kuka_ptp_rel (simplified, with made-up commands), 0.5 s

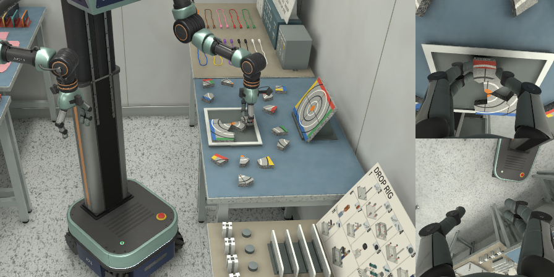R joints -39 54 137 40 -84 -65, 236 -321 164, 0 2 -100, -19 98 2, 70, tips 0 -44 146, 12 43 147, -12 43 147. L joints 12 5 77 4 -89 138, 477 280 40, -1 1 -100, 75 -66 -2, 37, tips 0 27 146, 12 -26 147, -12 -26 147. Torso joints 929. Base. Camera 1447 -1023 1111, -54 60 -59, 73 69 4

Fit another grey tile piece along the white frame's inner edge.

R: PTP_REL {A1 0.04, A2 -0.06, A3 -0.02, A4 -0.01, A5 -0.06, A6 -0.05}
R: GRIP(70.5)
L: PTP_REL {A1 1.42, A2 -0.61, A3 -3.20, A4 -0.62, A5 1.78, A6 -0.10}
L: GRIP(21.6)
